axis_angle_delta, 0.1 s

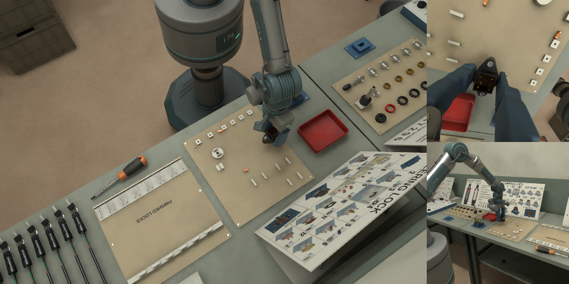R 554 -253 51, -4 1 -100, -97 23 4, 43. Camera 792 -682 964, -33 28 -90, 72 69 -5

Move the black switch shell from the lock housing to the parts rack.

position: 0.3 -0.9 -2.4; rotation: -0.71 -0.62 -0.35 0.6; gripper: 3.9
